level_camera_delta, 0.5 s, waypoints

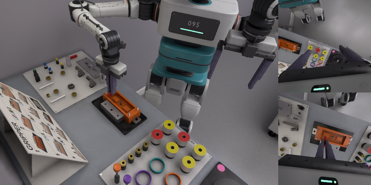R -73 654 656, 1 100 0, 79 -1 -62, 8. L 349 439 526, 0 100 0, 96 0 -29, 128. Base. Camera 1613, 5 71 71, 100 -8 0

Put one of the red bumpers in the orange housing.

R581515446499515499493 L500501500500500500500 B499500500
